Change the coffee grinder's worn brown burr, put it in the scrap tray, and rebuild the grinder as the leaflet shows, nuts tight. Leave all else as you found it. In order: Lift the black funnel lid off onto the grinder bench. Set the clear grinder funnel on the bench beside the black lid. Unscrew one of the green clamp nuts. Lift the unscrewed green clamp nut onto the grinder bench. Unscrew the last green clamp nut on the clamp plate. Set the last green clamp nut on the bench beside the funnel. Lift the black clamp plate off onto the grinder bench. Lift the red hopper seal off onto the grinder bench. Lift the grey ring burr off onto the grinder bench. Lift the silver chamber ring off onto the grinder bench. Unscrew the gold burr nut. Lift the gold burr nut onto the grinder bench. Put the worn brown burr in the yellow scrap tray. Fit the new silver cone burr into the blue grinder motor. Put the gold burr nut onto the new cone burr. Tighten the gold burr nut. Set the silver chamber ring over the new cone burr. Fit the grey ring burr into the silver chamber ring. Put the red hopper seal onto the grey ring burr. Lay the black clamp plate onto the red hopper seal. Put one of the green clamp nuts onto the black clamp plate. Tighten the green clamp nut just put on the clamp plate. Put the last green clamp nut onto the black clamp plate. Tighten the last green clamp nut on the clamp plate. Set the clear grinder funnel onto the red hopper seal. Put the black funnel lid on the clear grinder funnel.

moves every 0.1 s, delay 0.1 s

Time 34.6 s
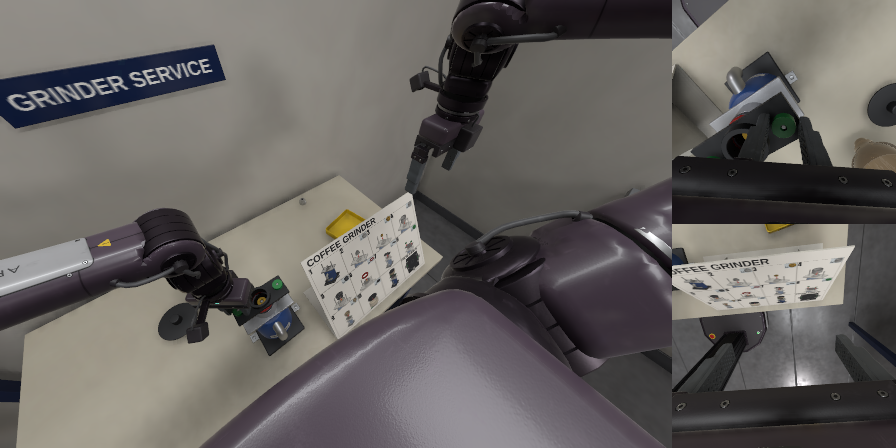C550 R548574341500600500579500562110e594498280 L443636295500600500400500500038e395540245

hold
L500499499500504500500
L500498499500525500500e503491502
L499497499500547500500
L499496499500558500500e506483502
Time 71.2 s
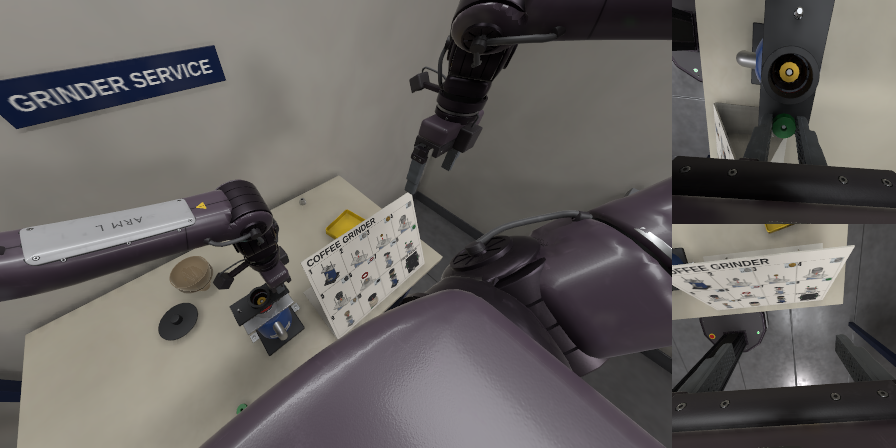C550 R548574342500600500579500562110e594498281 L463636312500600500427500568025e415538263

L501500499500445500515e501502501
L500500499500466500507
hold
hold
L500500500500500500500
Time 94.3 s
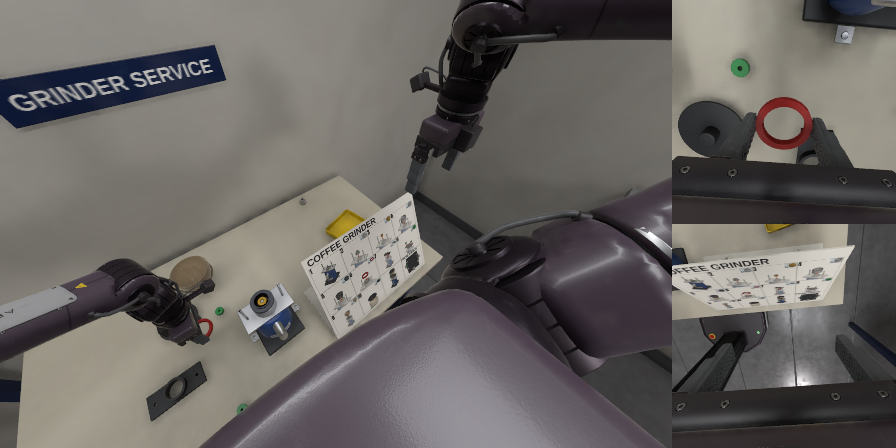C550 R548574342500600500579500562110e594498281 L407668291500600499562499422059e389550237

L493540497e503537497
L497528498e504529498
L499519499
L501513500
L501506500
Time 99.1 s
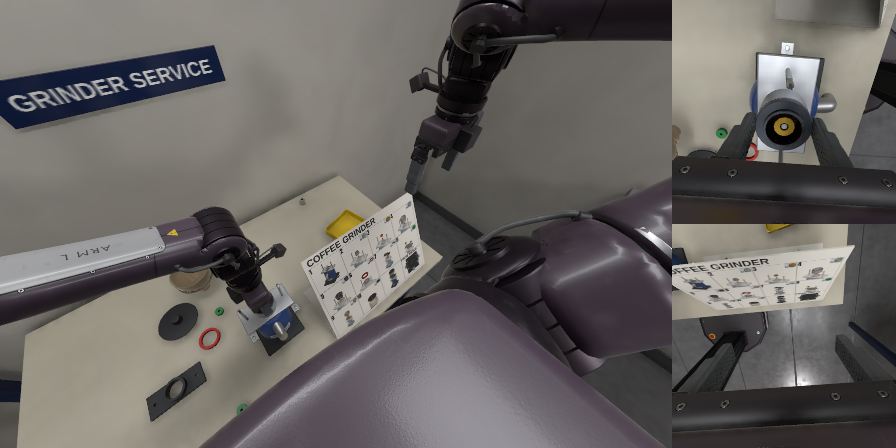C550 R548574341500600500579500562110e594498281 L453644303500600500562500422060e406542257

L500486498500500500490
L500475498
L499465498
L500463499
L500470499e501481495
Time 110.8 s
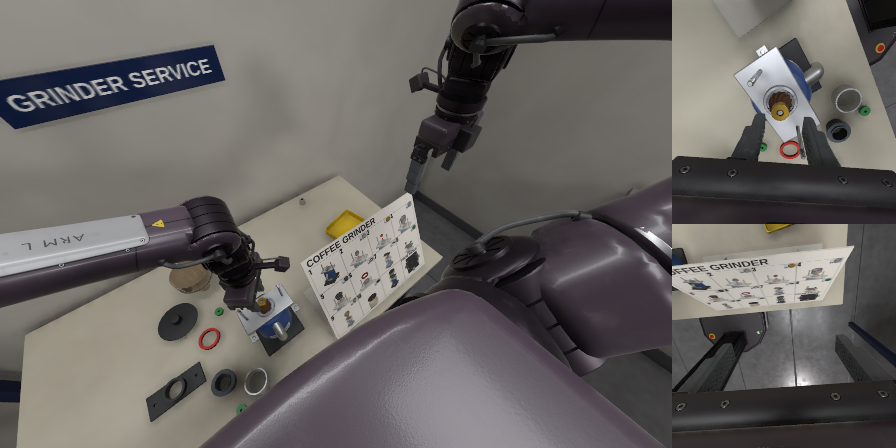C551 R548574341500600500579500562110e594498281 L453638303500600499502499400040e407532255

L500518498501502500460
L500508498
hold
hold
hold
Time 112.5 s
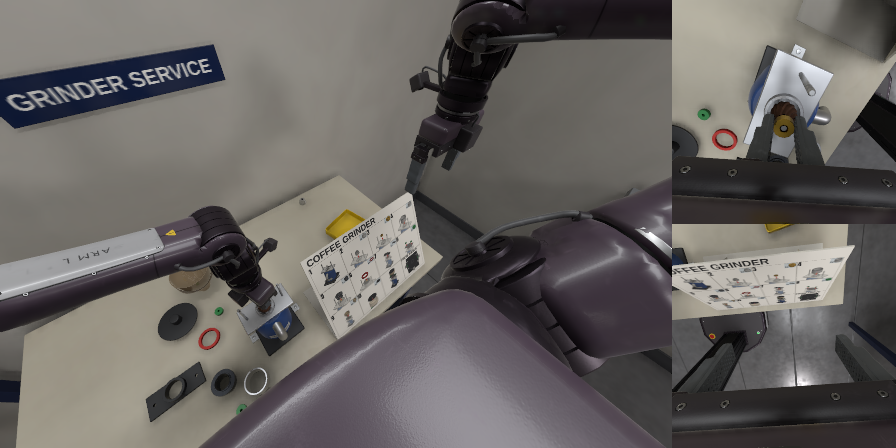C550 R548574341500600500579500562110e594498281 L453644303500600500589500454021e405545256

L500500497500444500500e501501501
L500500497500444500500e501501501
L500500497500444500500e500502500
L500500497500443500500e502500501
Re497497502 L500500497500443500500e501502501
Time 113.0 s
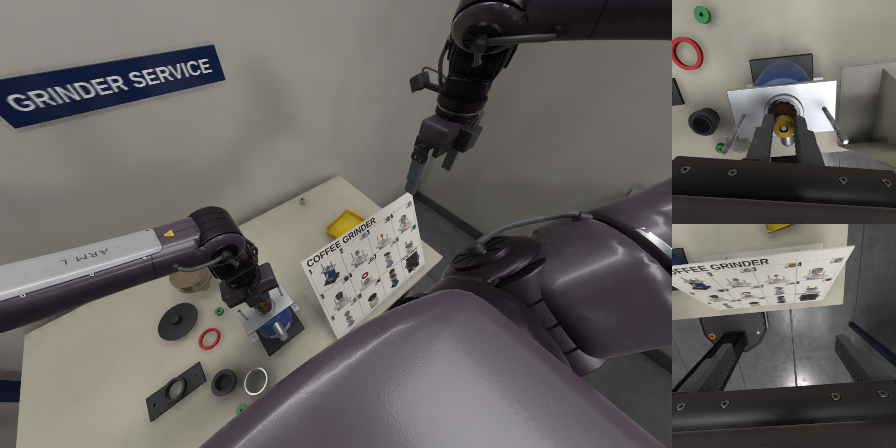C550 R548574341500600500579500562110e594498281 L453644303500600500583500556021e404545255

L500500497500444500500e501501501
L500500498499444500500e502501502
L501500498499443500500e502499502
L501500498500443500500e501502501
L501500498500444500500e501500501
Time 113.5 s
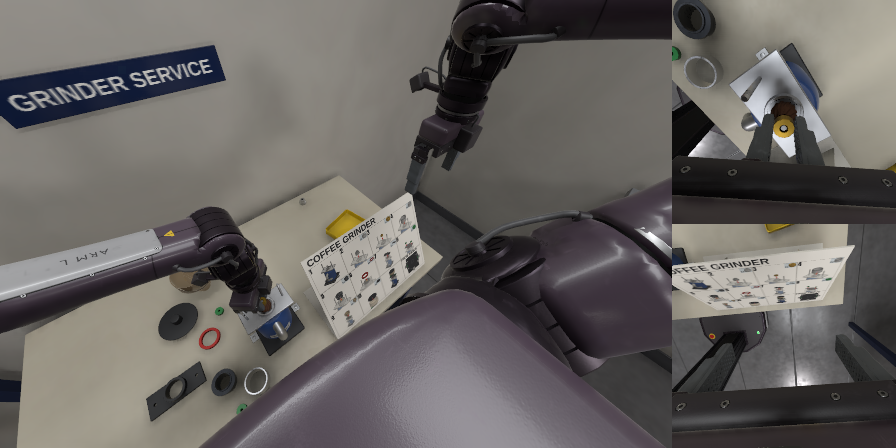C550 R548574341500600500579500562110e594498281 L453644303500600500490500599021e404546256

L501500498500444500500e501503501
L500500499500444500500e503502502
L500500499500443500500e501500501
L500500499500443500500e503500502
L500500499500448500514
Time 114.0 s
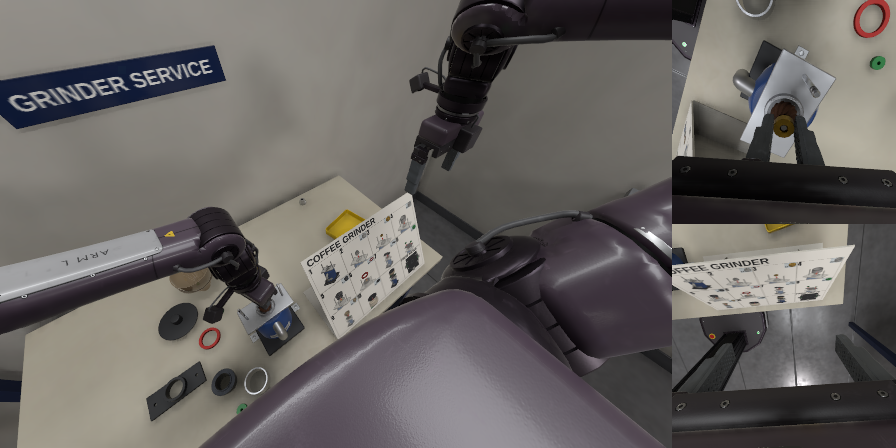C550 R548574342500600500579500562110e594498281 L453644303500600500408500539021e404546256

L500500499500467500511e499504500
L499500499500488500500
hold
hold
hold
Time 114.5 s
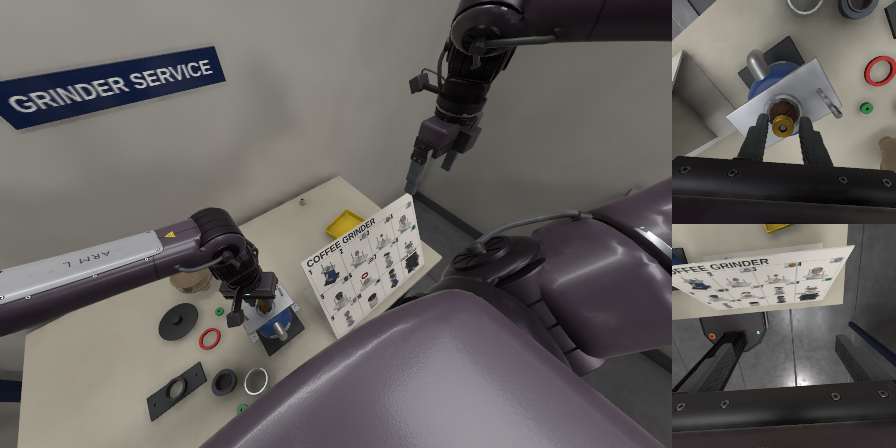C550 R548575342500600500579500562110e594498281 L452645303500600499400500499032e404548255

L500499499500505500500
L500499499500525500500
L500499498500547500500
L501499498500557500500e507484504
L500499499500559500500
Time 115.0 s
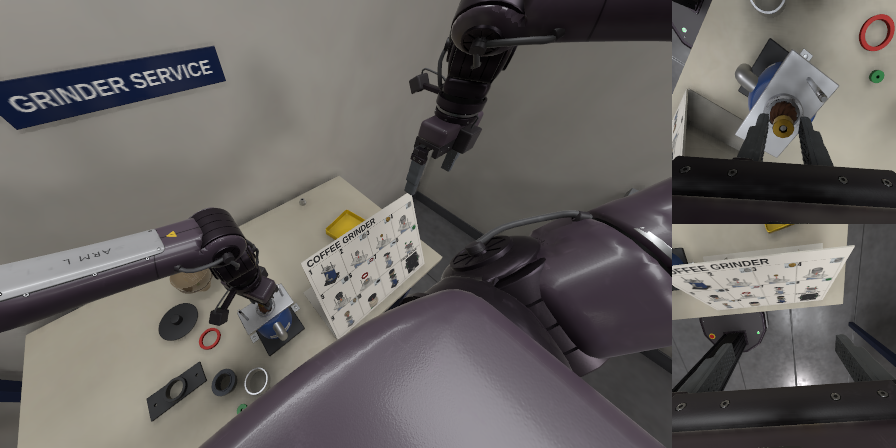C550 R548575341500600500579500562110e594498281 L453645303500600499411500546032e405545256

L500499499500559500500e509482504
L500499499500559499500
L500500499500560499500e510481503
L499500499501559500500
L500499499501559500500
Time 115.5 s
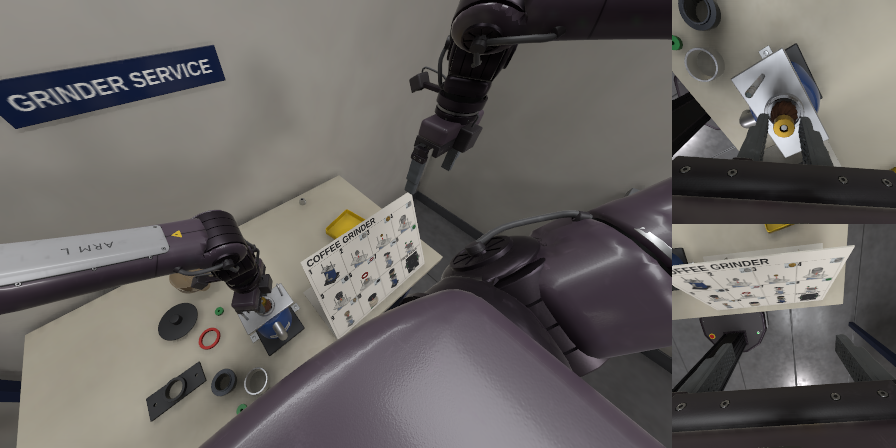C550 R548574341500600500579500562110e594498280 L453645303500600500504500600032e409535258

L500499498500559500500e514483504
L500499498500559500500
L500499499500559500500
L500499499500559499500e518483503
L500499499500559499500e512489502
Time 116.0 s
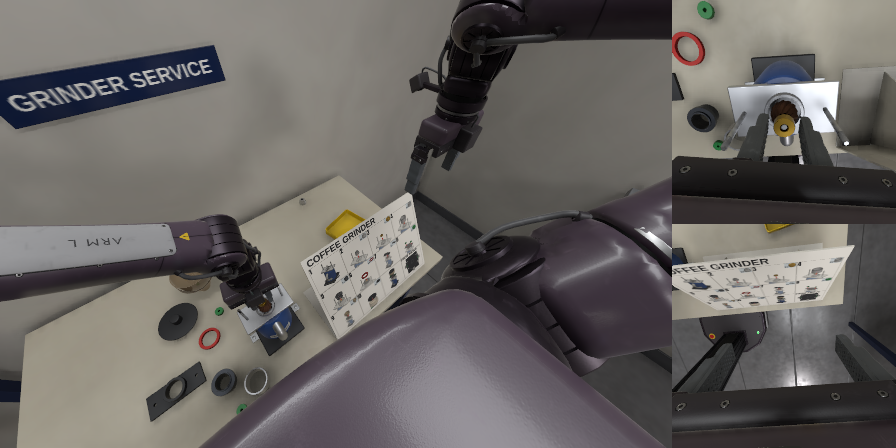C550 R548574341500600500579500562110e594498281 L453645303500600500592500540032e416525259

L500499498500559500500e502499501
L500500498500559500500e498504501
L500500499500559499500e502499501
L500499499500559499500e503498501
L500499498501559500500e500501500
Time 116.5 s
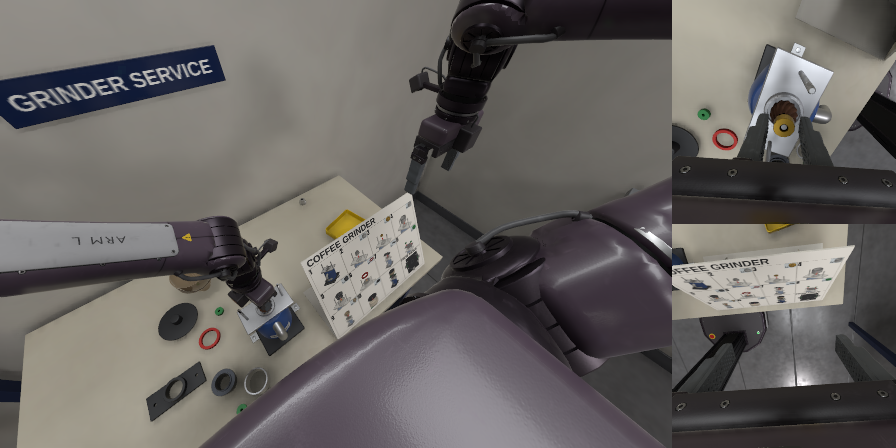C550 R548574341500600500579500562110e594498281 L453645303500600499576499435032e420522260

L500500498501559500500e501502501
L500499499500559500500e503499501
L500499499500555500468e501501501
L500500499500534500500
L500500498500512500500
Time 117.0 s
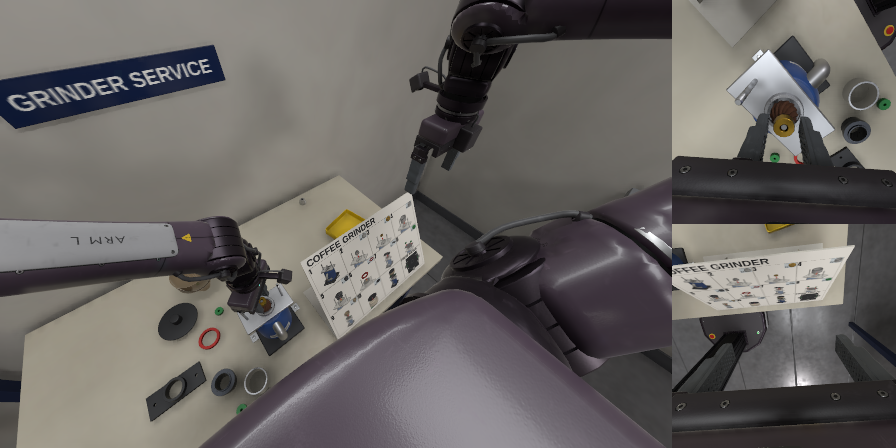C550 R548574341500600500579500562110e594498280 L453644303500600500482500402032e420522260

hold
hold
hold
L499499499500496500500
L500499499500475500500
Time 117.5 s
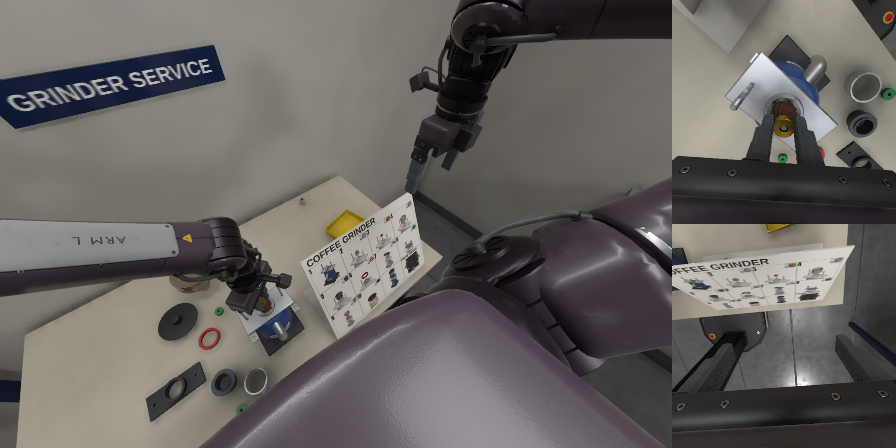C550 R548574341500600500579500562110e594498280 L453645303500600500478500403022e420522260

L500498498500452500500
L500498498500443500500
L500498498500441500500
L500498498500441500500
L499499498500441500500
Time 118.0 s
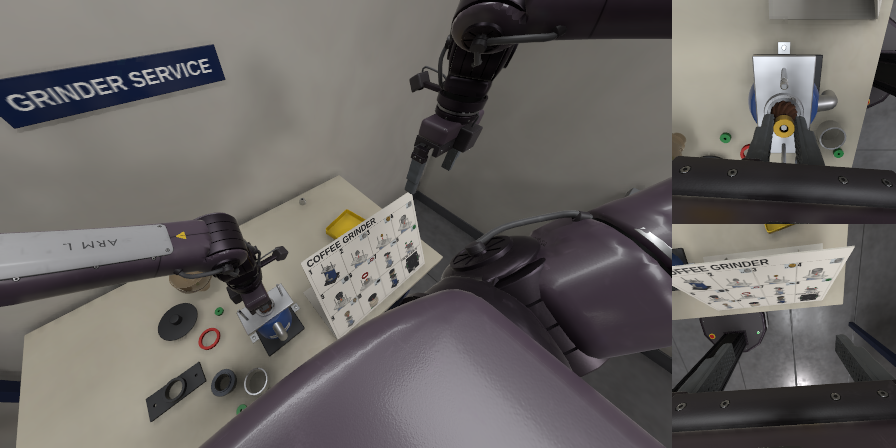C551 R548574341500600500579500562110e594498280 L453644303500600500565500424022e413529258

L500499498500441500500
L500499498500441500500
L500499498500441500500
L500498498500441500500e494515498
L500498498500441500500
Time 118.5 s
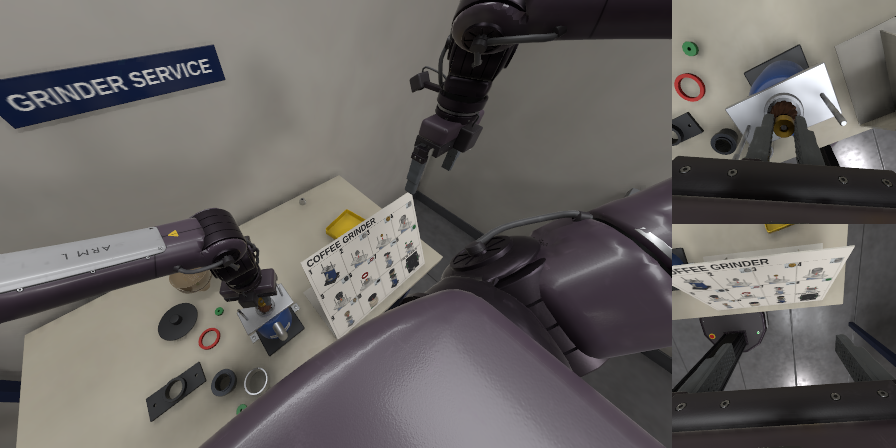C551 R548574341500600500579500562110e594498280 L453644303500600500597500525022e407540257

L500498498500441500500
L500498498500441501500e497510499
L500498498500441501500e502503502
L500498498500441500500e503498502
L500498498500441500500e500500500
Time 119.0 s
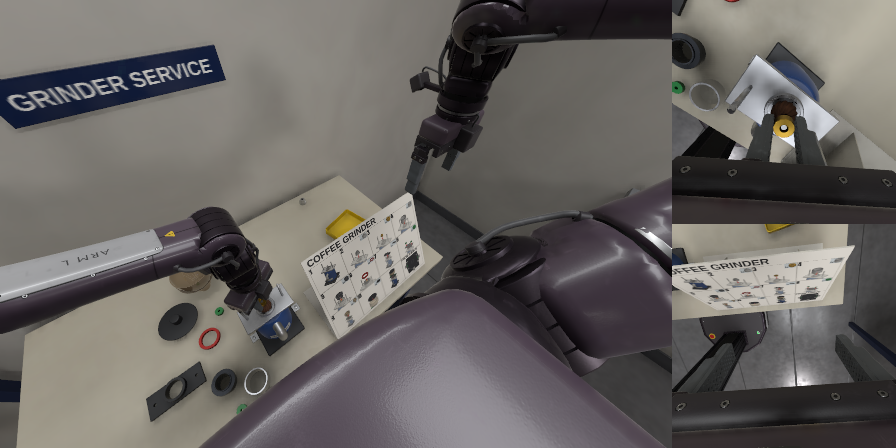C550 R548574341500600500579500562110e594498280 L453645303500600500519500598022e404546255

L500498498500441500500e500500500
L500498498500440500500e501501501
L500498498500440500500e501498501
L500498498500441500500e503499502
L500498498500441500500e503499502
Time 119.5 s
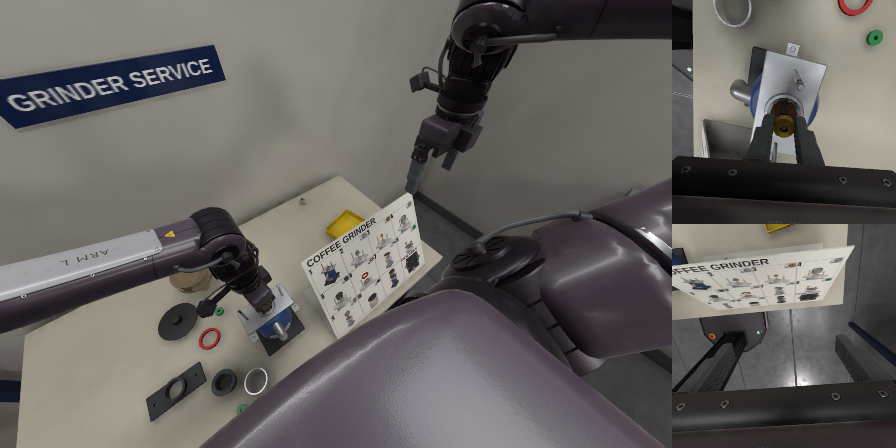C550 R548574341500600500579500562110e594498280 L453644303500600500420500560022e404546255

L500498499500445500514
L500498499500466500510
L500498499500488500500
hold
hold
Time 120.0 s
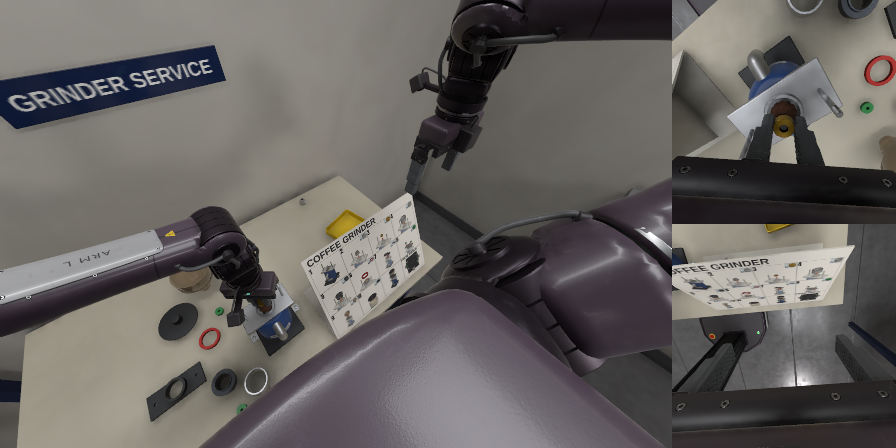C550 R548574341500600500579500562110e594498280 L453644303500600500400500500027e404548256

hold
L499500498
hold
hold
hold
L500499498500525500500e503491502
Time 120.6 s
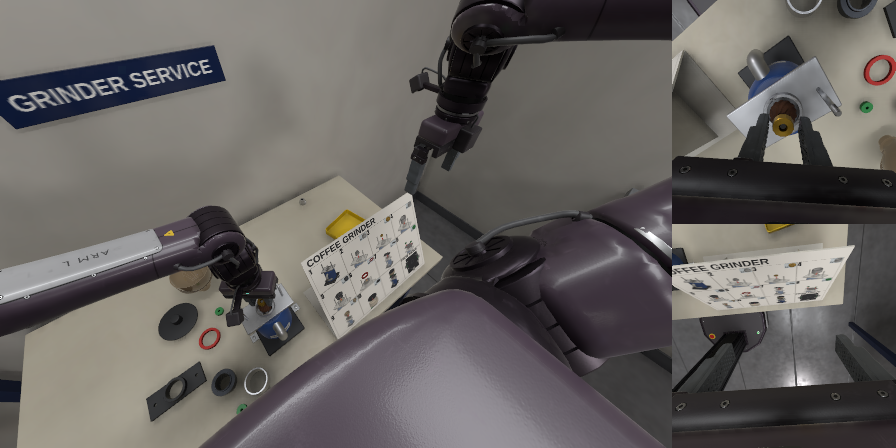C550 R548574341500600500579500562110e594498281 L452644303500600499400500500032e404548255

L500499498500550500500
L500499499500558500500e507483504
L500500499500558499500
L500499498500559499500e508482503
L500499498500559500500
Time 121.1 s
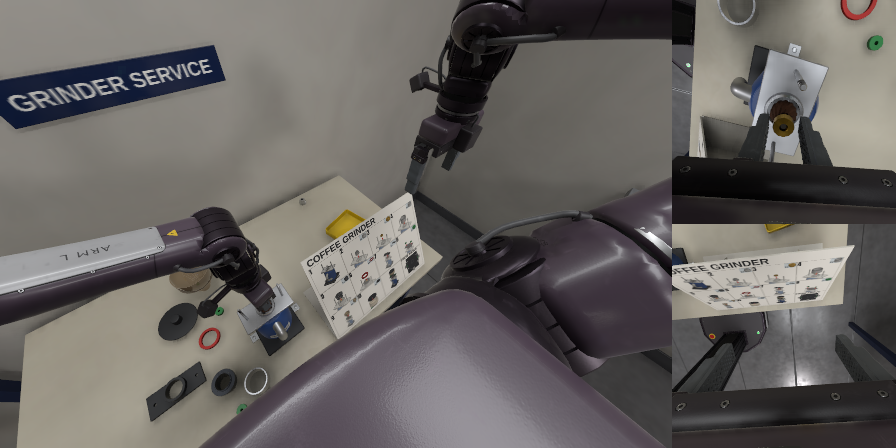C550 R548574342500600500579500562110e594498281 L453644303500600499431500573032e406541257

L500499499501560500500
L500499499501560500500e512482504
L500499498500559500500
L500500498500559500500
L500500499500559500500e515484504
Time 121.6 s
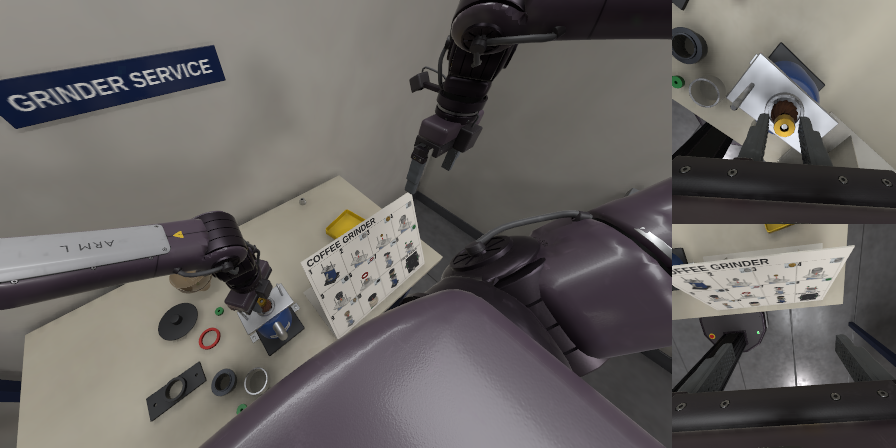C550 R548574341500600500579500562110e594498281 L453644303500600500536500593032e412531258

L500499499500559500500
L500499498500559499500e518482503
L500499498500559499500e512489502
L500499499500559500500e507494501
L500499499500559500500e503498501
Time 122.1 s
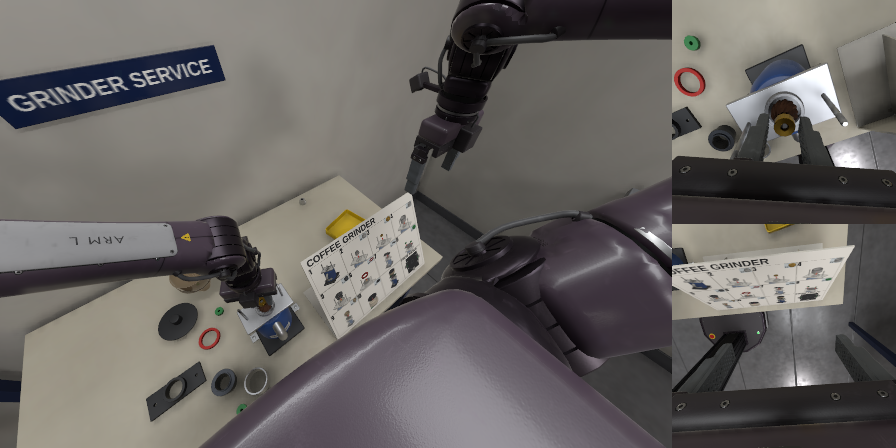C550 R548574341500600500579500562110e594498281 L453644303500600500600500508032e419522260

L499499498500559499500e499501500
L499499499500558499500e499501500
L500499499500559500500e500501501
L501499499501559500500e500502501
L501500499500559499500e501501501
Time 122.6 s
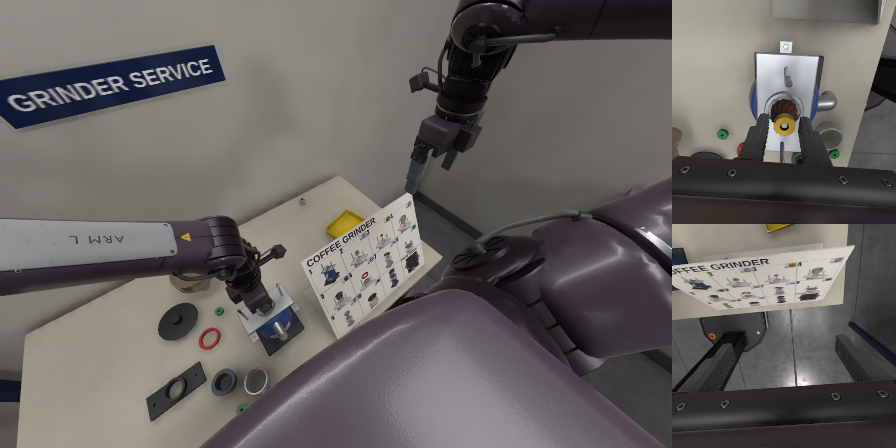C550 R548574341500600500579500562110e594498281 L452644303500600499550500414032e420521260

L500499499500555500468e499502500
L499499499500535500500
hold
hold
L500499499500496500500
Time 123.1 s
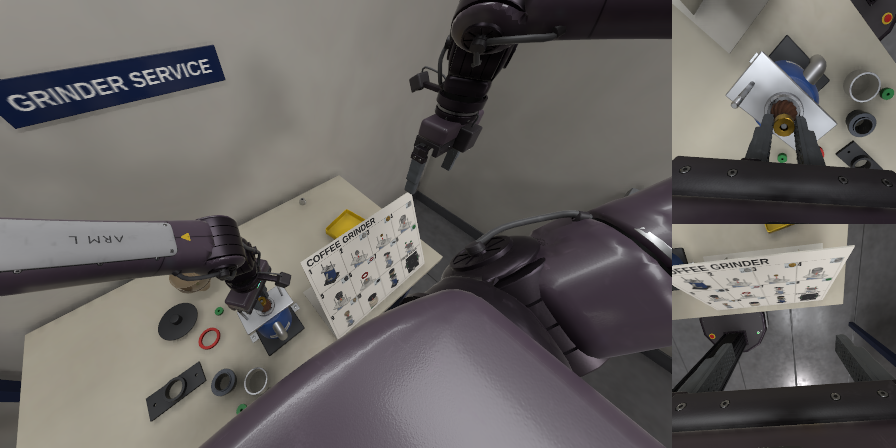C550 R548574341500600500579500562110e594498281 L452644303500600499477499403022e420521260

L500499499500475500500
L500499499500452500500
L500499499500442500500
L500499499500441500500
L500499499500442500500
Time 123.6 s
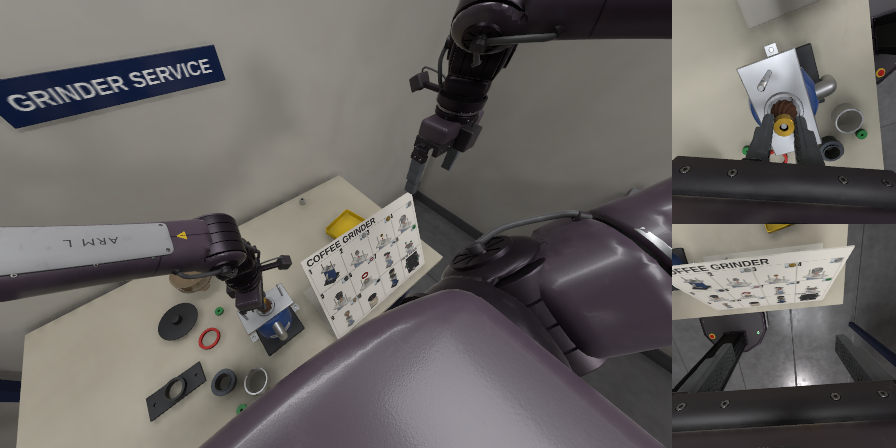C550 R548574341500600500579500562110e594498280 L453644303500600499536499407022e415527259

L500499499500441500500
L500499499500441500500
L500499499500441501500
L500499499500441501500
L500500499500441500500e495516499
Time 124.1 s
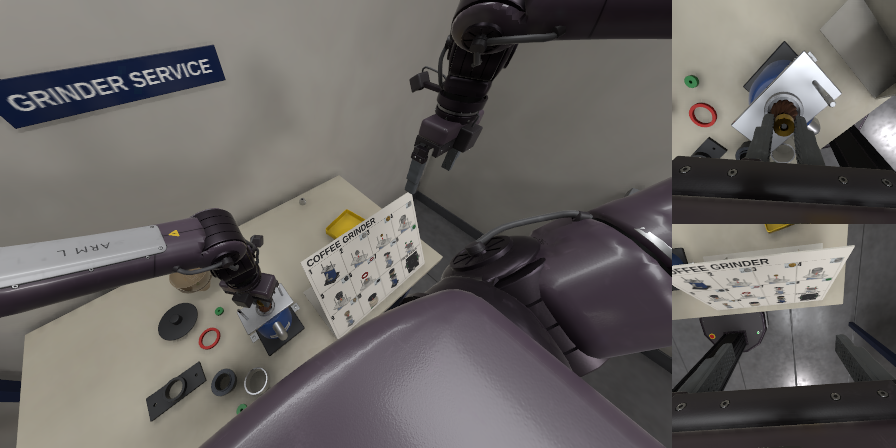C550 R548574341500600500579500562110e594498280 L453644303500600500600500491022e408538257

L500500499500441500500
L500500499500441501500
L500500499500440500500e496511498
L500500499500441500500e501504501
L500500499500441501500e502499502
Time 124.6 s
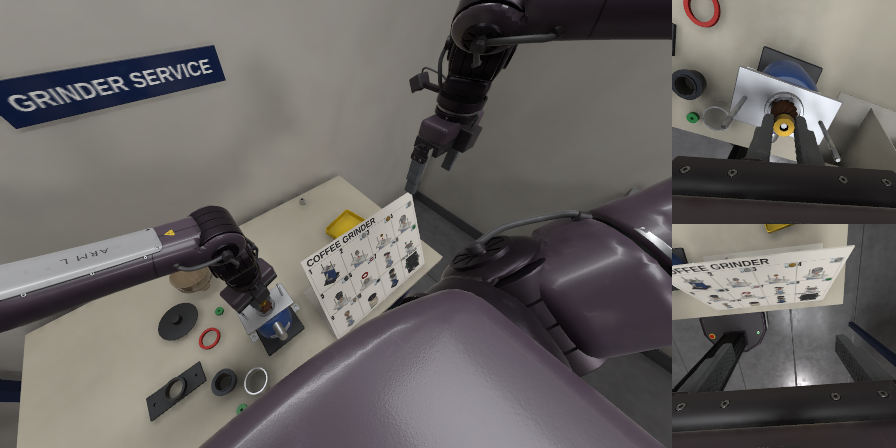C550 R548574342500600500579500562110e594498281 L453644303500600500550500586022e404546256

L500500499500441500500e501499501
L500500499500441500500e503499502
L500500499500441500500e500503500
L500500499500441500500e500501500
L500500498500441500500e501500501
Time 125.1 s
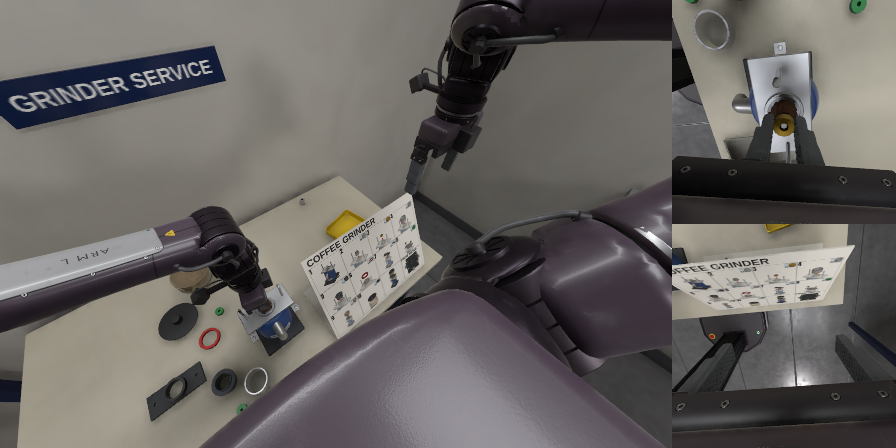C550 R548574342500600500579500562110e594498281 L453644304500600500444500583022e404546256

L500500498500441500500e501499501
L500500498500445500514
L500500498500466500510
L500500498500488500500
hold
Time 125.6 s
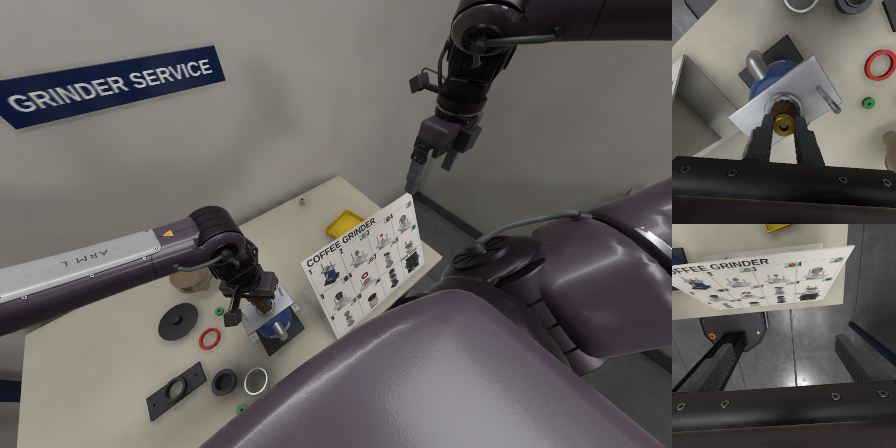C550 R548574342500600500579500562110e594498281 L453644303500600500400500502022e404548255

hold
hold
L500499499500504500500
L500499499500525500500e504491503
L499499499500547500500
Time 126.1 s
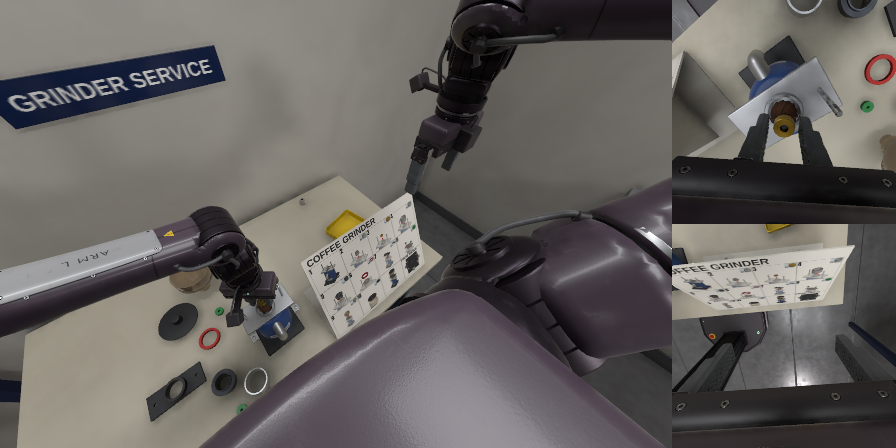C550 R548574341500600500579500562110e594498281 L453644303500600500400500502032e404548255

L499499498500557500500e506483503
L500499498500559500500
L500499498500560500500e509482504
L500499498500560500500
L500499499500559500500
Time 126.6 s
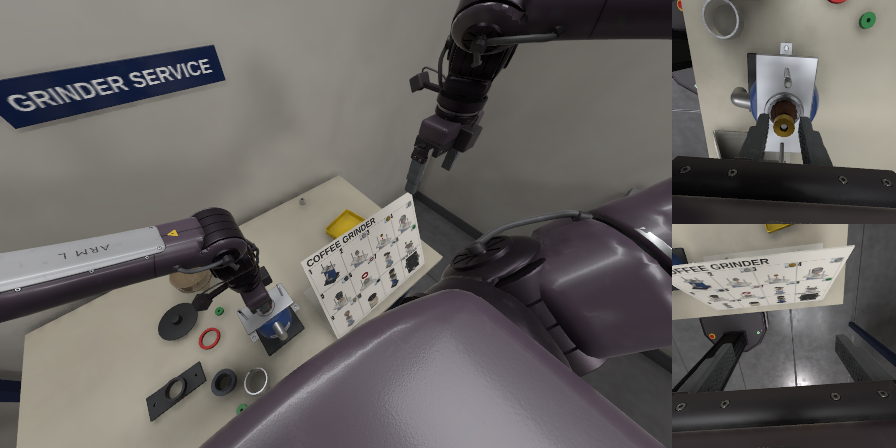C550 R548574341500600500579500562110e594498281 L453644303500600500449500586032e407539257

L499499499500559500500e511482503
L499499498500559500500
L500499498500559499500e514481503
L501499498500559499500
L500499499500559500500
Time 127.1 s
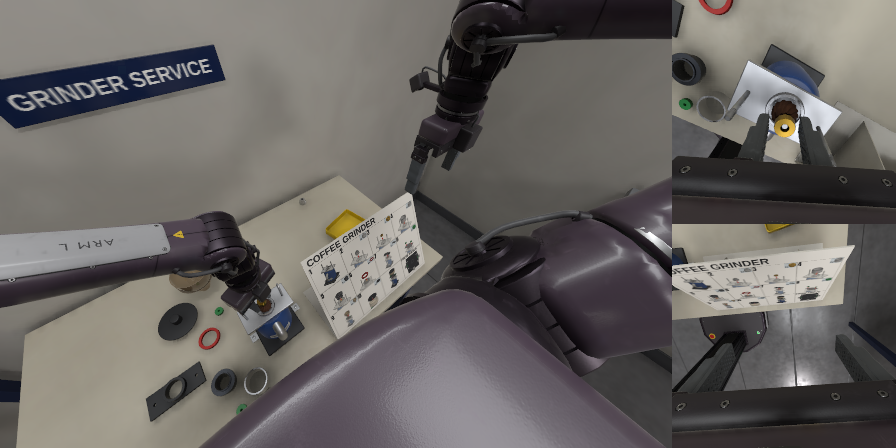C550 R548574341500600500579500562110e594498280 L453644303500600500556500583032e413528258

L500499499500559500500
L500499499500559500500
L500499498500559499500e508492501
L499500498500559499500e501498500
L499500499501559499500e499501500
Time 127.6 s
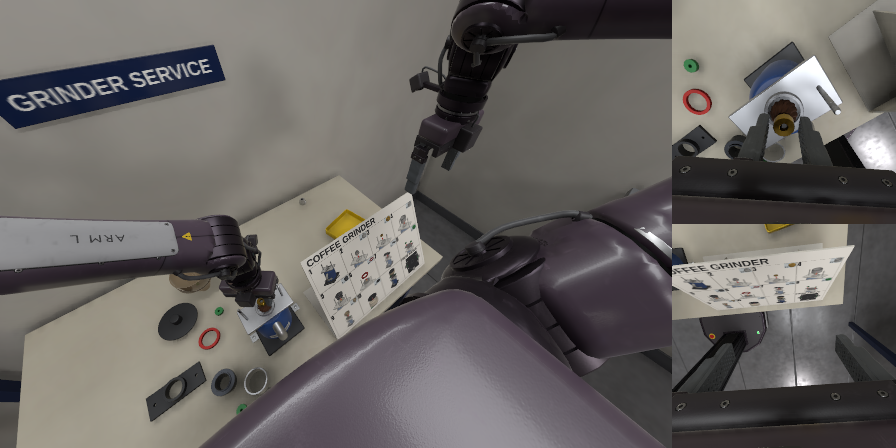C550 R548574341500600500579500562110e594498280 L453644303500600499599500485032e420521260

L499499499501559500500e499501500
L500499499500559500500e499503501
L501500499500559500500e501501501
L500500499500559500500e501501501
L500499498500555500468e499503501
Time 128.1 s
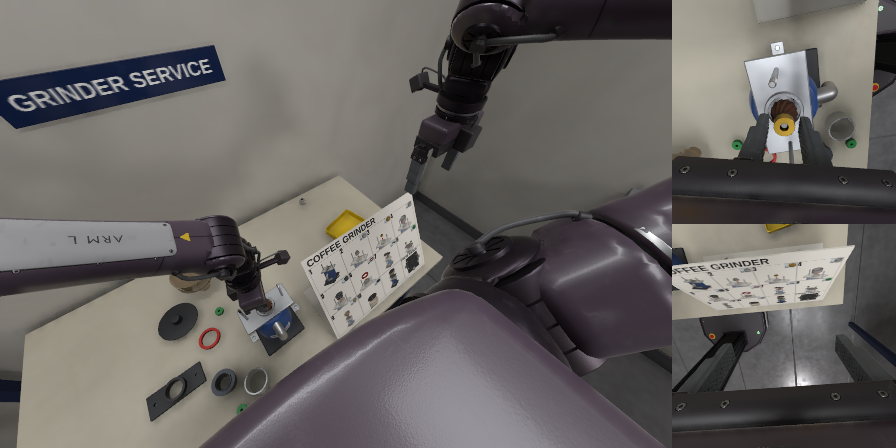C550 R548574341500600500579500562110e594498281 L452644303500600500530500405032e420521259

L500499498500534500500
L500499498500512500500e498502500
hold
hold
hold
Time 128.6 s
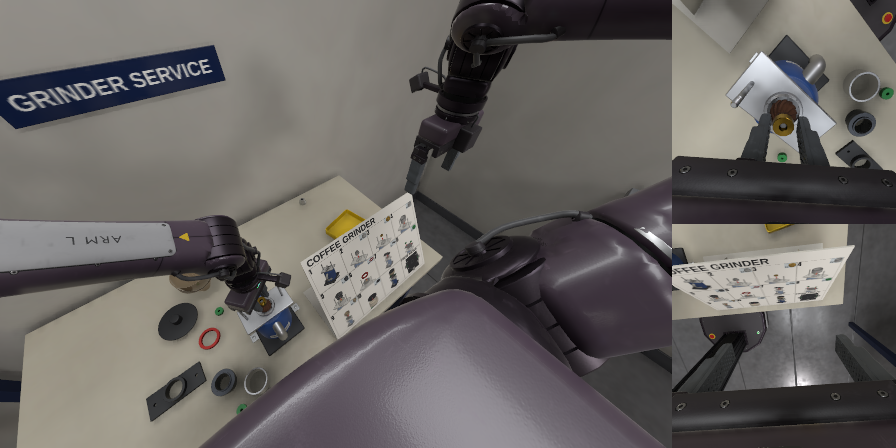C550 R548574341500600500579500562110e594498281 L452644303500600500477500403022e419522259

hold
hold
L500500498500475500500
L500500498500450500500
L500500498500442500500
L500500498500441500500
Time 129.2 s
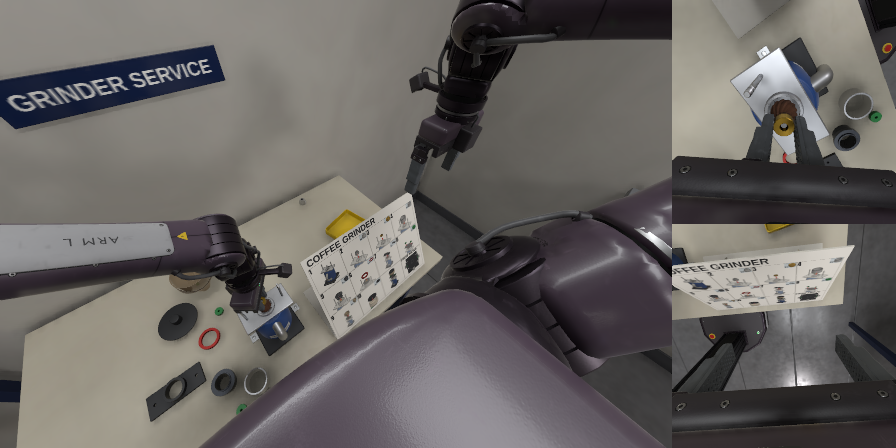C550 R548574341500600500579500562110e594498280 L452644303500600500514500401021e416525259

L500500498500440500500
L500500498500440500500
L500500498500441500500e492517499
L500500498500441500500
L500500498500441500500
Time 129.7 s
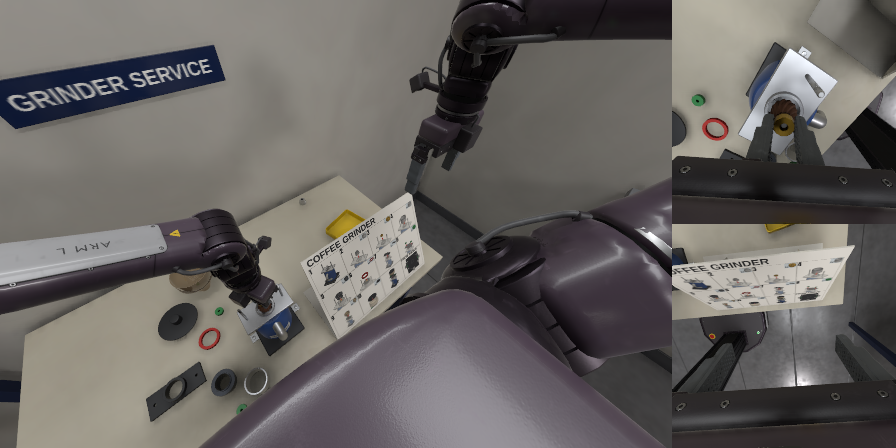C550 R548574341500600500579500562110e594498280 L453644303500600500595500470021e409535257

L500500498500441500500
L500500498500441500500
L500500498500441500500e495516498
L500500498500441500500e501505501
L500500498500441500500
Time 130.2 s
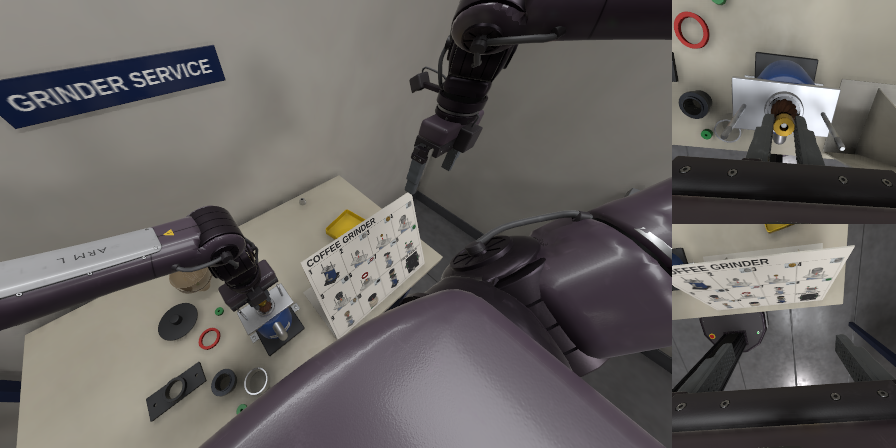C550 R548574341500600500579500562110e594498280 L453643303500600500569500573021e404545255

L500500498500440500500e501503501
L500500498500440500500e501501501
L500501498500441500500e503497502
L500501498500441500500
L500500498499441500500e502502502
